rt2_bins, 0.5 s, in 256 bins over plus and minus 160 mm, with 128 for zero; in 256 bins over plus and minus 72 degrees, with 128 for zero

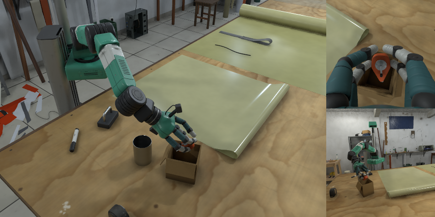R 469 -640 171, 76 -9 -64, -12 -99 0, 8, tips 18 -12 146, 18 12 146, -18 26 150, -18 -26 150. Camera 298 -1273 798, 10 79 -60, 99 -12 1

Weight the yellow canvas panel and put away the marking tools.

0 127 130 100 128 128 128 240 128 128 128 128 128 128 128 128 128 128 128 128
